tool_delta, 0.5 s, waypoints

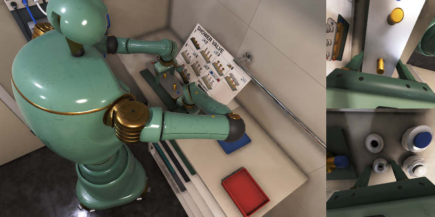R 165 946 574, 0 100 0, 70 0 -72, 57. L 58 891 781, 0 100 0, -83 0 -56, 83. Base. Camera 1762, 5 84 55, 100 -6 0

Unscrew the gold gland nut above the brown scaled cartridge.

R500500500500500500500 L500499495500500500490 B500500500
